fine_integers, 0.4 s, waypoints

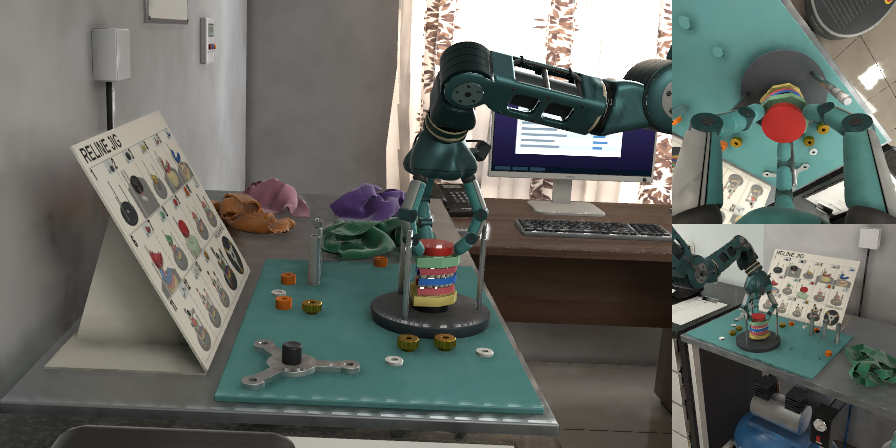R 583 10 120, 0 0 -100, -26 97 0, 53, tips 0 -35 152, 30 17 152, -30 18 152. Base. Camera 702 1128 400, 2 -97 -23, -100 -3 3
58341,954,11965,-4056,31129,26,5319,0,-3527,15211,2972,1716,15183,-3039,1755,15190,0,0,0

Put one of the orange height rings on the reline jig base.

58024,-1163,15852,-3079,31253,33,6465,0,-4045,15219,3513,2013,15198,-3503,2034,15201,-8,0,1
